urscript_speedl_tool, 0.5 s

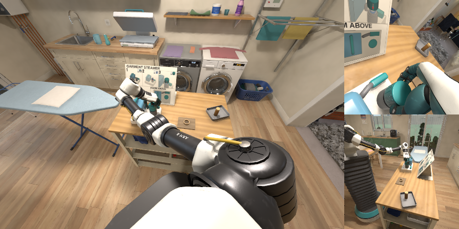R -134 560 561, 0 100 0, 94 0 34, 48, tips 15 13 125, 24 76 125, 6 77 125, -10 43 55, -22 42 51. Base. Head -38 49. Camera 696, 0 76 65, 100 0 0

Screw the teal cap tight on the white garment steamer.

speedl(in_tool([0.002, -0.003, 0.001, 0.00, 0.00, -1.22]), a=5)
rq_move(99)
set_thumb([0.001, -0.008, 0.001])
set_index([0.000, 0.012, 0.000])
set_middle([0.000, 0.010, 0.000])
set_ring([0.000, -0.006, 0.016])
set_little([0.001, -0.004, 0.011])
set_base([0.000, 0.000, 0.000])
set_head([0.00, 0.00])
